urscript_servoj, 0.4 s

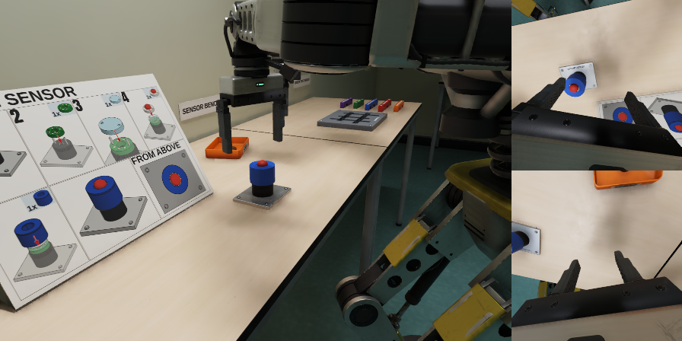R joints 93 86 -84 126 -85 97 -136, 323 -347 152, 0 0 -100, -7 -100 0, 64. L joints 93 4 -87 85 93 -94 -155, 414 -56 148, 0 0 -100, 83 56 0, 108. Torso joints 306. Base. Camera 429 561 320, -3 -93 -35, -100 4 -3
servoj([1.6256, 1.4939, -1.4695, 2.1953, -1.4760, 1.6930, -2.3690]) # right
rq_move(107) # right
servoj([1.6250, 0.0768, -1.5128, 1.4857, 1.6166, -1.6321, -2.7087]) # left
rq_move(4) # left
set_torso([0.306])
set_base([0.000, 0.000, 0.0000])

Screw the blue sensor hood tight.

servoj([1.6254, 1.4913, -1.4460, 2.1925, -1.4623, 1.7129, -2.3676]) # right
servoj([1.6624, 0.2365, -1.5077, 1.5732, 1.6623, -1.6580, -2.6189]) # left
set_torso([0.299])
set_base([0.000, 0.000, -0.0003])
